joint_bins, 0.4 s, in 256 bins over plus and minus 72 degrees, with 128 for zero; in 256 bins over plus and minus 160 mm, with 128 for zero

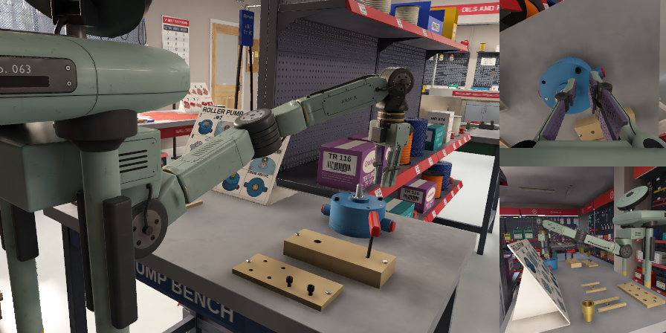R joints 0 110 82 42 -98 -110 155, 826 -251 140, 1 0 -100, -35 -94 0, 21. Torso joints 595. Base. Camera -161 -561 399, 78 58 -24, 61 -79 3

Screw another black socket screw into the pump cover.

115 130 123 157 120 129 82 79 126 128 128 128
